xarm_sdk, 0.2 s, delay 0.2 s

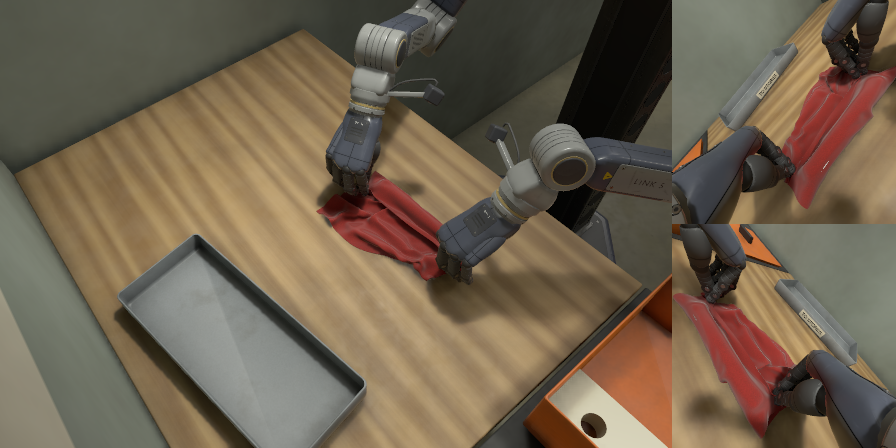R 557 -70 844, 0 0 -100, 89 46 0, 0, tips 15 43 126, 22 50 126, 6 49 126, -13 47 122, -28 49 109. L 536 143 844, -1 1 -100, -96 28 1, 0, tips 15 -50 124, 23 -50 126, 7 -51 127, -13 -47 122, -27 -49 109. Base. Camera 927 405 1574, -32 -49 -81, -80 60 -5
right.set_servo_cartesian([556.9, -70.4, 843.6, 180.0, -0.3, 117.5])
right.set_gripper_position(0)
right.move_thumb(15.4, 43.0, 125.5)
right.move_index(22.1, 50.1, 125.6)
right.move_middle(5.9, 49.4, 126.2)
right.move_ring(-12.8, 46.8, 121.8)
right.move_little(-28.0, 48.5, 109.2)
left.set_servo_cartesian([535.8, 142.8, 844.4, 179.5, 0.3, -106.3])
left.set_gripper_position(0)
left.move_thumb(14.6, -49.6, 123.5)
left.move_index(22.5, -49.6, 125.5)
left.move_middle(7.0, -51.1, 127.2)
left.move_ring(-12.6, -46.7, 121.8)
left.move_little(-27.5, -48.7, 109.2)
base.move(0.0, 0.0, 0.0)

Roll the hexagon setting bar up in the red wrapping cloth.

right.set_servo_cartesian([558.6, -69.8, 839.6, 179.9, -0.3, 117.5])
right.move_thumb(19.2, 81.1, 106.9)
right.move_index(18.5, 29.1, 115.6)
right.move_middle(4.9, 37.5, 120.0)
left.set_servo_cartesian([535.5, 142.7, 840.8, 179.6, 0.4, -106.5])
left.move_thumb(19.4, -79.7, 107.5)
left.move_index(19.0, -28.7, 115.3)
left.move_middle(4.9, -38.6, 119.9)
left.move_little(-27.0, -49.3, 109.1)
base.move(0.1, 0.0, 0.0)
